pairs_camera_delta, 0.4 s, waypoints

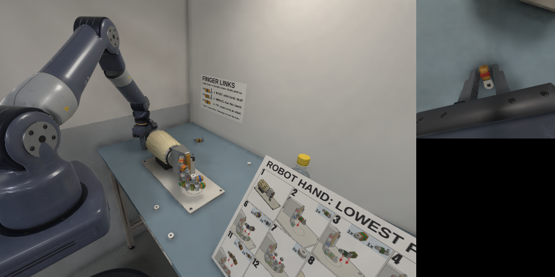R -318 39 965, -3 89 46, -32 43 -84, 27. Base. Camera 500, 3 -89 -46

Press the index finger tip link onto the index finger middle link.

position x=+0 y=+3 z=+1 rotation rx=+0.3 ry=+0.2 rz=-0.3 grip=-27 | base forward=+0 left=+0 turn_left=+0.0
